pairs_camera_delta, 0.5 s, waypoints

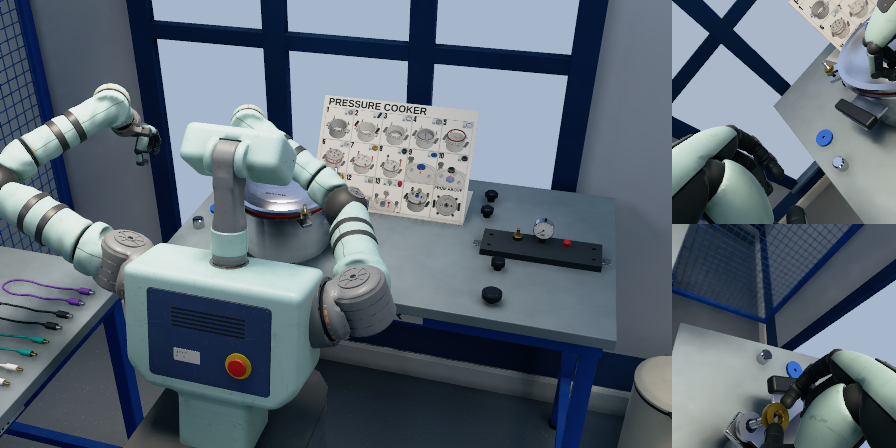R -242 -83 1825, 6 90 42, -55 -33 77, 9, tips 14 24 91, 15 53 92, 6 38 53. L -430 -146 1801, 1 85 52, -29 50 -81, 18, tips 14 -18 91, 14 -60 92, 5 -37 63. Base. Camera 1924, -1 -85 -52

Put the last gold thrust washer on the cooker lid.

R: position x=+0 y=+4 z=+4 rotation rx=+0.1 ry=+0.0 rz=+0.1 grip=-9 thumb thumb_x=+0 thumb_y=+6 thumb_z=-3 index index_x=+1 index_y=-6 index_z=-3 middle middle_x=+0 middle_y=+0 middle_z=+1 | L: position x=+0 y=+0 z=+0 thumb thumb_x=-1 thumb_y=+0 thumb_z=+0 index index_x=+0 index_y=+0 index_z=+0 middle middle_x=+0 middle_y=+0 middle_z=+0 | base forward=+0 left=+0 turn_left=+0.0
